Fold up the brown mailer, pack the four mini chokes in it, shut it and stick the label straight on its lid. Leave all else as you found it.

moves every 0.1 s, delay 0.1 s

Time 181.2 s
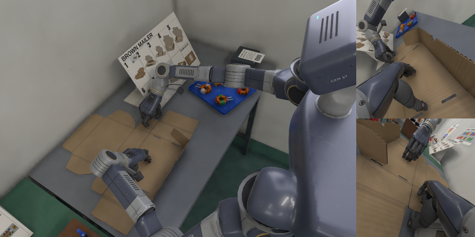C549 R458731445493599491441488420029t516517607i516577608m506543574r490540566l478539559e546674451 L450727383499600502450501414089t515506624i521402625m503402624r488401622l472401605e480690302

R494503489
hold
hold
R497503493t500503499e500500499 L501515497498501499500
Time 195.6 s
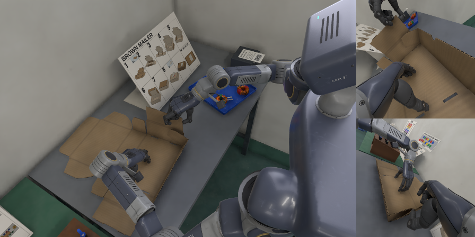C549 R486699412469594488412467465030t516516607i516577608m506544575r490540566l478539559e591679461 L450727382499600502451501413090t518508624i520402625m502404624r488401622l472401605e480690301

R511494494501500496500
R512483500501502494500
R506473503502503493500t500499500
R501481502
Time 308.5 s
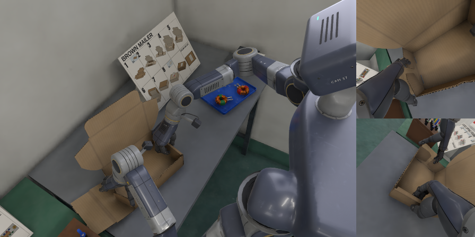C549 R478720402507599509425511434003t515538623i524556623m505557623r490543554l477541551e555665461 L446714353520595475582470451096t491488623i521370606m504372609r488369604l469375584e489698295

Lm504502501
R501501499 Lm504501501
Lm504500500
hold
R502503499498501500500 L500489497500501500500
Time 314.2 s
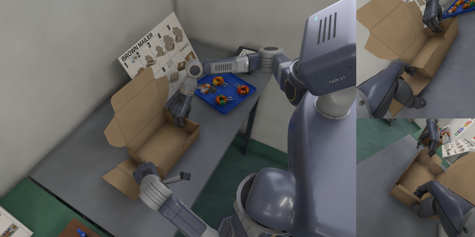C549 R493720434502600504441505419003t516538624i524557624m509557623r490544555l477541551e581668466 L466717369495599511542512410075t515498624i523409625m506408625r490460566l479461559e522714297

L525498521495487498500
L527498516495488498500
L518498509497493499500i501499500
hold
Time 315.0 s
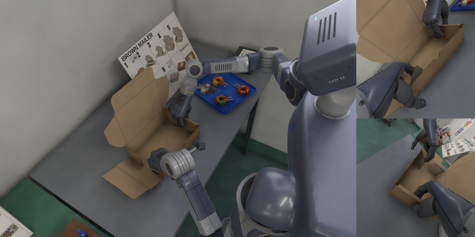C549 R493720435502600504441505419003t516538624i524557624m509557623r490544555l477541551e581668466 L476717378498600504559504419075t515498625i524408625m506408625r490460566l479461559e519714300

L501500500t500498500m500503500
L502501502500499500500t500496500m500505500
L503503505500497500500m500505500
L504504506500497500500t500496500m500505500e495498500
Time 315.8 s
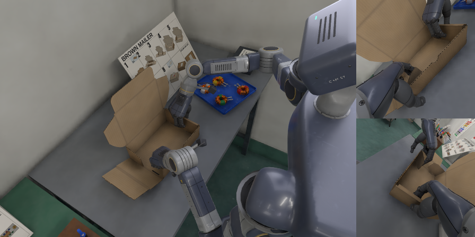C549 R493720434502600504441505419003t516538624i524557624m509557623r490544555l477541551e581668466 L477719382497600502564504423064t515492625i524408625m506417625r490460566l479461559e518713301

L504503505500497500500t500496500m500505500e497500502
L502502504t500496500m500505500
L501501501t500496500m500505500
Lm500505500
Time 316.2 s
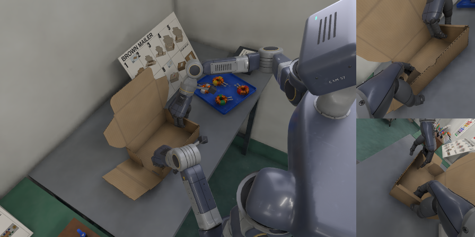C549 R493720434502600505441505419003t516538624i524557624m509557623r490544555l477541551e580668466 L478720383497600502567504425057t515487625i524408625m506423625r490460565l479461559e517713301

Lt500497500m500505500
Lt500497500m500505500
Lt500496500m500499500
Lt500500499m500501500
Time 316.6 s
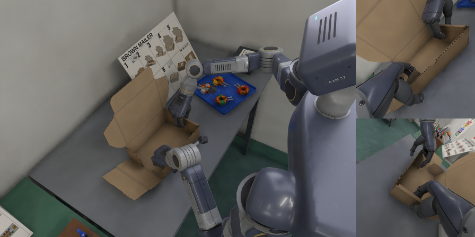C549 R493720434502600505441505419003t516538624i524557624m509557623r490544555l477541551e580668466 L478720383497600502567504425051t515483625i524408625m506428625r490460565l479461559e517713301

L501500500t501490498i499506500m500506498r500500499l500499499
Rt507537480 Lt502479495i499513500m500507497r500500497l500500498
L501499500t502471493i499517500m500515495l501500497
L501498499t499510502i500505500m500491501r500500502l500500501
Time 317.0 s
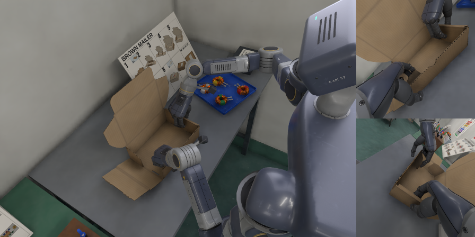C549 R493720434502600505441505419003t516538624i524557624m509557623r490544555l477541551e581668466 L478720384497600502566504425030t516469622i523416626m506432624r490460563l479461558e517713301

L499490498t498520504i500503500m500486503r500500503l500500502
L496481498501502500500t498524503m500482503l500500502
L493476497502504501500t500509501i500503500m500494501l500500501
L490474494502506502500t500501500m500501500
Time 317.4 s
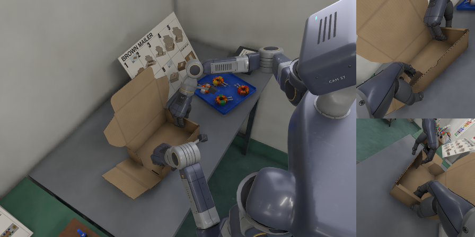C549 R493720435502600504441505419003t516539624i524557624m509557623r490544555l477541551e581668466 L477715383497600503565504424050t515485625i523421626m506420626r490460566l479461559e511712302

L484472490503509502500i501502500
L477472486503513502500
L472476481502515501500i500500499
L469482476500515500500i500499500
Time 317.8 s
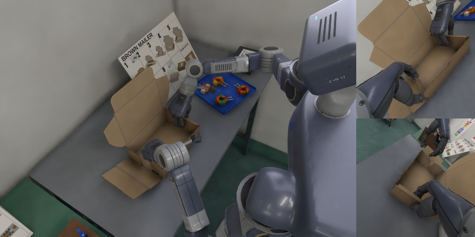C549 R493720435502600504441505419003t516538624i524557624m509557623r490544555l477541551e581668466 L469703378495600508551509415046t515484625i524423626m506422626r490460566l478461559e502708299

L468485473498515499500
L469485474498515499500
L479490483499510499500
L493496493
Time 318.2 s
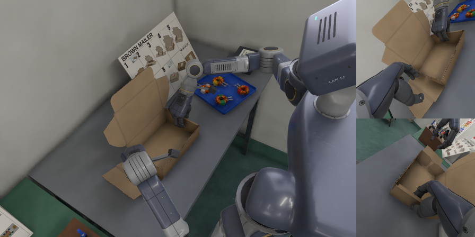C549 R493720435502600505441505419003t516538624i524557624m509557623r490544555l477541551e581668466 L456696366497600507532507405047t515484625i524422626m506422626r490460566l478461559e493701294

hold
hold
hold
hold
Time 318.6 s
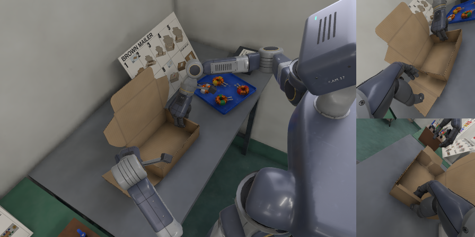C549 R493720435502600505441505419003t516538624i524557624m509557623r490544555l477541551e581668466 L455696366498600507530507405047t515484625i524422626m506422626r490460566l478461559e493701294

hold
hold
L501501500
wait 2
L500499499
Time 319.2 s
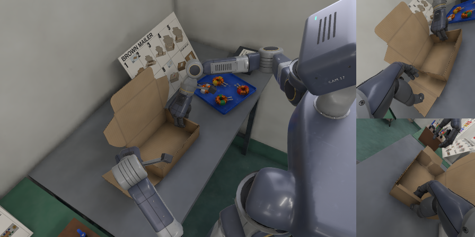C549 R493720435502600505441505419003t516538624i524557624m509557623r490544555l477541551e581668466 L455696366498600507530507405047t515484625i524422626m506422626r490460566l478461559e493702294

hold
L495502493500499500500t500493500i500506500m500506500e501500494
L483509478501496501500t500490500e509504487
L473514465502494501500t500495500i500506500m500506500
L469515460502494500500t500495500i500506500m500506500
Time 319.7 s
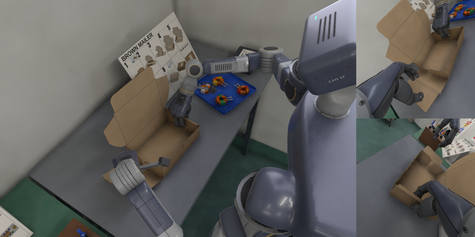C549 R493720435502600504441505419003t516538624i524557624m509557623r490544555l477541551e581668466 L450699359497600507534508406035t515477625i524427626m506427626r490460566l478461559e497703290

L470517463501494500500t501493498i499505499m500504498
L473521468501495501500t500499500i500503500m500502500
L480526476502496501500t501492498i499505499m500504499
L491531489502498501500t500502501i500500501m500500501
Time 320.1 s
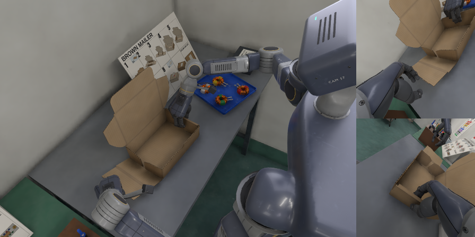C549 R493720435502600505441505419003t516538624i524557624m509557623r490544555l477541551e581668466 L438707343496599510542511410026t515473624i524433625m506432625r490460566l478461559e504706287

L500532499501499502500t500501500m500501500
L505528504501500502500i500498500
L507519506502501501500
L508504509502501501500
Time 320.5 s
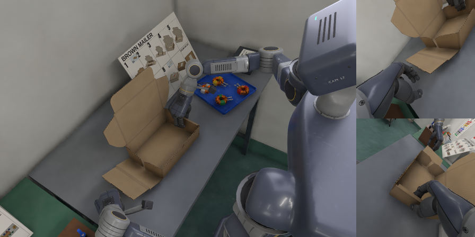C549 R493720435502600505441505419003t516538624i524557624m509557623r490544555l477541551e581668466 L438720343494599512542514410026t515474624i523433626m506433625r490460566l478461559e513711290

L508491511502503501500
L508483511501505501500
L509479512501507500500i501499500
L510477516502509500500
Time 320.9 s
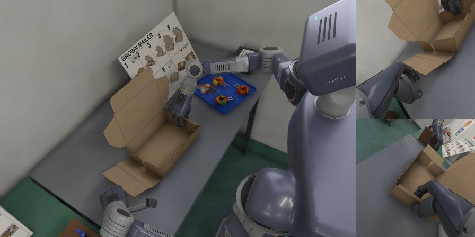C549 R493720434502600505441505419003t516538624i524557624m509557623r490544555l477541551e581668466 L440716347493599515537517409026t515474624i523433625m506433625r490460566l478461559e510710290

L509476518503511501500
L510476519503512501500e480489497
L512478520504513501500i501499501e480489499
L513482522505515500500
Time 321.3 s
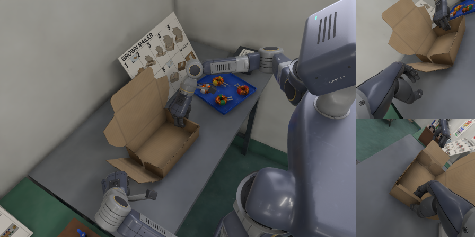C549 R493720435502600504441505419003t516538624i524557624m509557623r490544555l477541551e581668466 L444706356495598520521521405026t515474624i524433625m506433625r490460566l478461559e502706289

L513486524506516500500
L513489525507516500500i500501500
L514493523508516500500
L517497521508515499500i499500500
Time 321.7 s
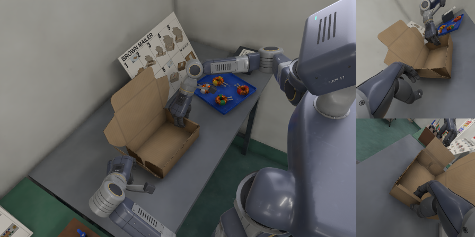C549 R493720435502600504441505419003t516538624i524557624m509557623r490544555l477541551e581668466 L450700367501595530497530405026t515474624i524433626m506433625r490460566l478461559e496703292

L518500518507514499500
L517502516506514498500
L515505515506514498500
L511508515506515498500
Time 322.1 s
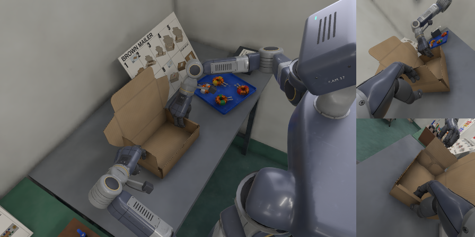C549 R493720435502600504441505419003t516538624i524557624m509557623r490544555l477541551e581668466 L457700376510592539477540411026t515474624i523433626m506433625r490460566l478461559e495703295

L508510514505515498500i500500499
L507511513504513498500
L506513511503511499500i501497500
L505515508502510499500i501495501
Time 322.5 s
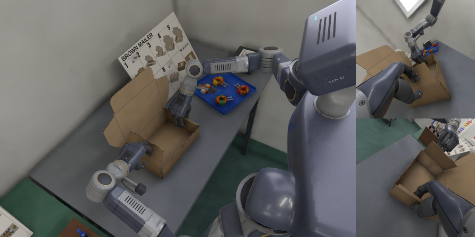C549 R493720434502600505441505419003t516538624i524557624m509557623r490544555l477541551e581668466 L460704382521588542461547421024t515474624i523436624m506433625r490460566l478461559e491700299

L503515505500507500500i501495501
L501515501498504502500i501496501
L500513499497503502500i501498501
L500509498497501501500i500501500
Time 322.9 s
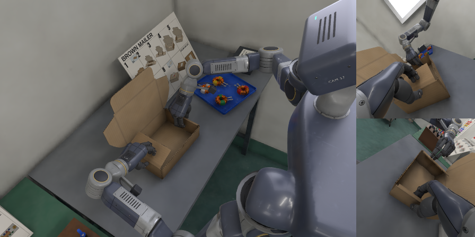C549 R493720435502600505441505419003t516538624i524557624m509557623r490544555l477541551e581668466 L461710384525588541453548426028t515474624i524430625m506431625r490460566l478461559e489699301

hold
Li499502500
Lm500504499
Li500501500
hold
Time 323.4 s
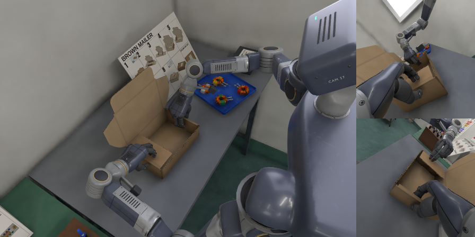C549 R493720435502600505441505419003t516538624i524557624m509557623r490544555l477541551e581668466 L461711384525589539452546425028t515474624i524432625m506430625r490460566l478461559e489699301

L500503499498500501500m501505499
L501505500496499503500
L502507500494499504500m500506499
L502508500492500505500e496496498
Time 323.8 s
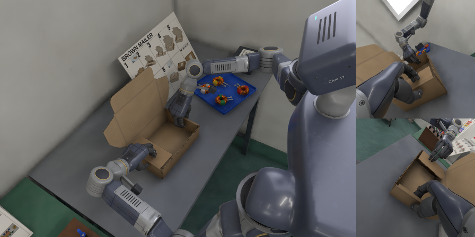C549 R493720435502600505441505419003t516538624i524557624m509557623r490544555l477541551e581668466 L461712384522591536451542423027t515474624i524433625m507431625r490460566l478461559e489699301

L501507499492500504500
L500505498
L501504499498499501500
Lm500504500
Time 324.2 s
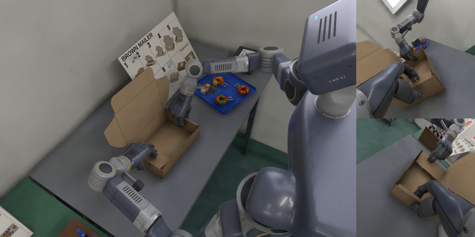C549 R493720435502600505441505419003t516538624i524557624m509557623r490544555l477541551e581668466 L461713384519593530450536421026t515474624i524433625m506433625r490460566l478461559e488698301

L500503498
hold
hold
L500507499493500504500
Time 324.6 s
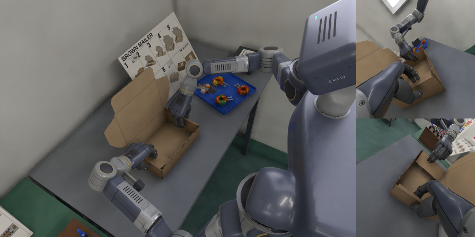C549 R493720435502600505441505419003t516538624i524557624m509557623r490544555l477541551e581668466 L461713384518593530450535421026t515474624i524433625m506433625r490460566l478461559e488698301

L501511499487500508500
L501513500485499510500
L500513501487499509500
L500513502489499508500m500503500
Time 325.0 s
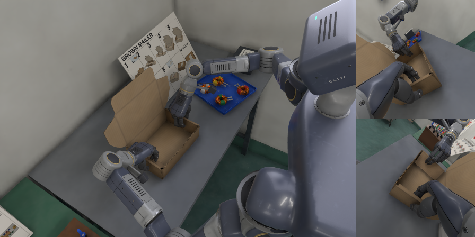C549 R493720435502600505441505419003t516538624i524557624m509557623r490544555l477541551e581668466 L461717384508599512447514417026t515474624i524432625m506433625r490460566l478461559e485696302

L500512502491499507500
L499508500494499504500
L499506499
Lr500500503
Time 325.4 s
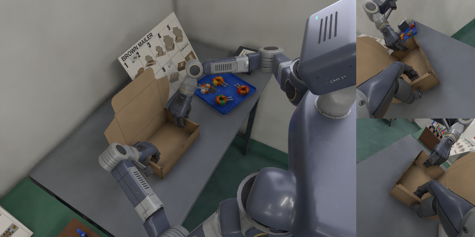C549 R493720435502600505441505419003t516539624i524557624m509557623r490544555l477541551e580668466 L461720385501600504446505416026t515474624i524432625m506433626r490460563l478461559e484695304

Lm500502499
Lr500500504
hold
Lt500497500i500504500
Lt500496500m500501500r500500503
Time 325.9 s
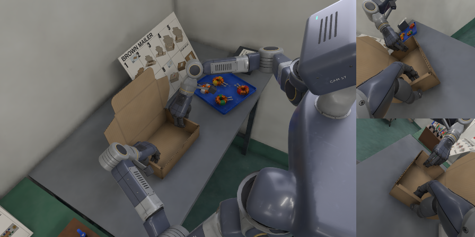C549 R493720435502600505441505419003t516539624i524557624m509557623r490544555l477541551e580668466 L461720385501600505446504416025t515473624i524433625m507433625r490460563l478461559e484695304

L498505498i500505500
L498505497499500499500t500496500i500499500
Lt500493499i499505499m499505499r500499502
L498504497499499499500t502478492i498512496m499512495r500499500l501500498
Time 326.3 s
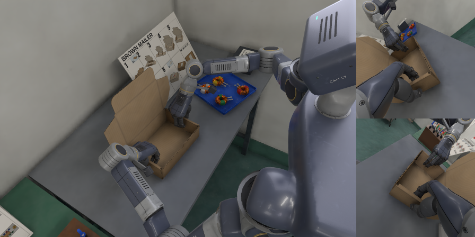C549 R493720435502600505441505419003t517539624i524557624m509557623r490544555l477541551e580668466 L461719385501600505446505416022t515470624i524434626m507433626r490460564l478461559e484695304

Lt504466484i497520492m499519491r500499498
Lt505463481i497519492m499518491r500500497l501500497
Lt505463481i497519493m499518492r500500498
Lm499517493r499499497l501500497
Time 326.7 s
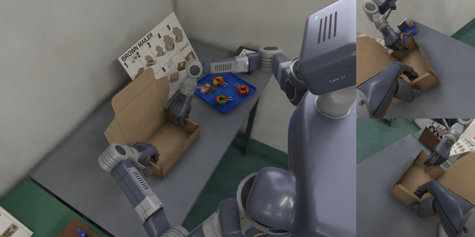C549 R493720434502600505441505419003t517539624i524557624m509557623r490544555l477541551e580668466 L461720384502600505446505416014t515467623i523439624m506437624r490458561l479461557e484695303

L499503498501499498500r499499497
L498503497505499495500m499518492l500500498
L497502496509499493500r500499497l500500498
L497501496511499492500
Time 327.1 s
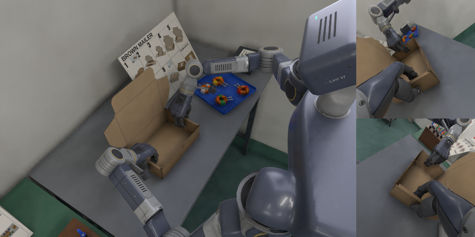C549 R493720434502600505441505419003t517539624i524557624m509557623r490544555l477541551e581668466 L461720384508599513446515417014t515466623i523438625m505437625r490457558l479461554e486696302

L497501495512498491500t505466483i497520492m500519491l500499498
L497500495513498490500
L497499496513499490500
L497498496513499490500
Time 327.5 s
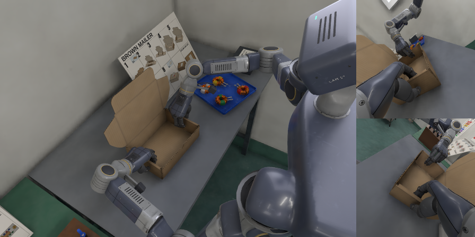C549 R493720434502600505441505419003t517539624i524557624m509557623r490544555l477541551e581668466 L460719383520593532450538422013t515465623i522437625m508436626r490456557l478460552e490700301

L497498496513499491500m497520489l500499499
L497497495513499491500e503502498
L498497496511500491500e501501498
L499498498501500498500t506471485i499520491l500499499
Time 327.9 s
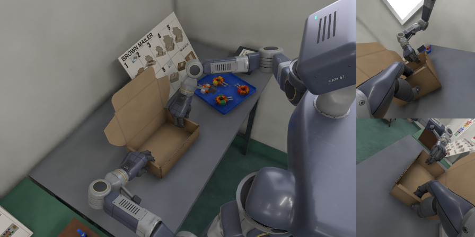C549 R493720434502600504441504419003t517539624i524557624m509557623r490543555l477541551e581668466 L460719383530583548456556430010t513462622i521438625m503437625r490457556l478459551e492701301

L500497500492499506500
L501497501488499509500
L502498501486500510500
L502498501485500511500
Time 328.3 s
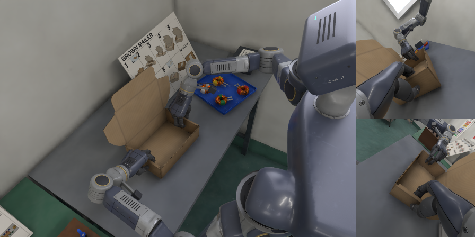C549 R493720434502600504441504420003t517539624i524557624m509557623r490544555l477541551e581668466 L459718383520592533451539422004t514460621i524442624m503440624r490457555l478458550e489699300

L502499502484500511500t505472486i496518493m502519490
L503500502484501510500
L503500502484501510500
L503500502484501510500i497520491m502521489
